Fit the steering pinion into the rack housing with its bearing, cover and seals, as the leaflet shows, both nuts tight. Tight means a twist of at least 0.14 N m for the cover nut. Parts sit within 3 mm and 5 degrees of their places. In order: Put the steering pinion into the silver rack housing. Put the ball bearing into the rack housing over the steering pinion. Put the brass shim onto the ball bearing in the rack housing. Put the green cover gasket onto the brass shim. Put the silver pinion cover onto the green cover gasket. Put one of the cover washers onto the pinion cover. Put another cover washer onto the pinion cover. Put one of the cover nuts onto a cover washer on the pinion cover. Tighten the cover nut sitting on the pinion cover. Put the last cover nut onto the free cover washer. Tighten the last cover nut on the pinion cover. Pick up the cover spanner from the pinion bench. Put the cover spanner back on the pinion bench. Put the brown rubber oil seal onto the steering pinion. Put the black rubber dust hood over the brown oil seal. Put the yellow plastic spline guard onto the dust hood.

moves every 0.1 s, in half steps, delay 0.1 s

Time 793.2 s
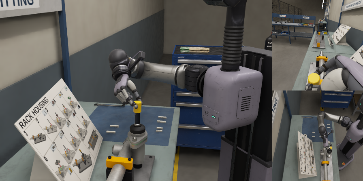C518 R500585464560572464450498413010t513522604i513553606m506537555r492536549e500583569

hold
R502500498
hold
hold
hold
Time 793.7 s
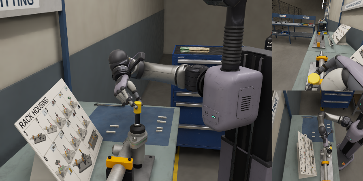C518 R500585464560572464450498413010t513522604i513553606m506537555r492536549e501583569

R502502498
R502504498
R502506498
R502506498t501506499i501494499
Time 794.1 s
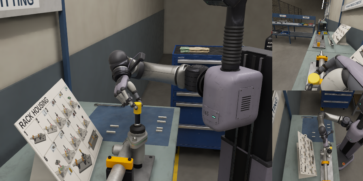C518 R500586464560572464450498413010t513522604i513553606m506537555r492536549e501583569

Rt500502500i500498500
Rt500499500i500501500
Rt500498500i500502500
Rt500497500i500503500
Rt500496500i500504500
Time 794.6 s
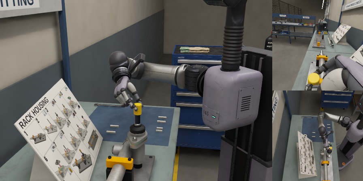C518 R500586464560572464450498413013t513520605i513555606m506537555r492536549e501584569

Rt500493500i500509500m500499503r500499503
Rt500495500i500508499m500500504r500499504
Ri500505499m500500505r500499505
Rm500500504r500499504
